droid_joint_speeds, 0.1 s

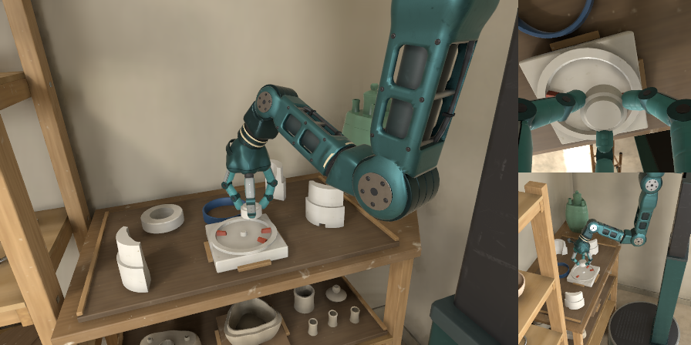R joints -17 0 115 17 -78 156, 403 134 101, 0 0 -100, -73 -68 0, 40, tips 0 -30 151, 24 14 151, -23 13 150. Torso joints 780. Base. Camera -229 316 449, 88 -28 -38, -33 -94 -5

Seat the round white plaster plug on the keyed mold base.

[-0.22, -0.09, -0.15, -0.13, 0.28, 0.15, 0.83, 0.000, 0.000, 0.000, 0.000, 0.000, 0.000, 0.000, 0.000, 0.000, 0.000, 0.000, 0.000, 0.00]
